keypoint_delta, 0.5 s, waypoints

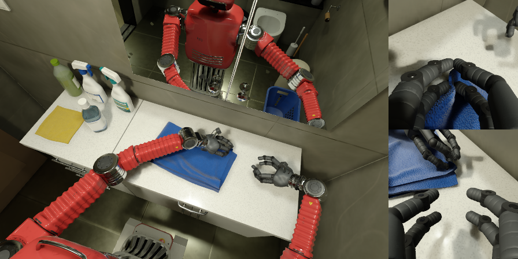R 330 841 295, -63 53 57, 67 0 74, 35, tips 18 -26 147, 18 26 147, -18 26 147, -18 -25 147. L 208 877 397, 84 54 7, 25 -27 -93, 0, tips 18 6 148, 18 -6 148, -18 -10 149, -18 8 149. Camera 922, 4 87 49, 100 -5 0

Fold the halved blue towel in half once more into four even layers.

R500500500503500503497500496t500500500i500500500m500500500r500500500 L499462474491509533491499534t500471482i500540472m500543471r500459472
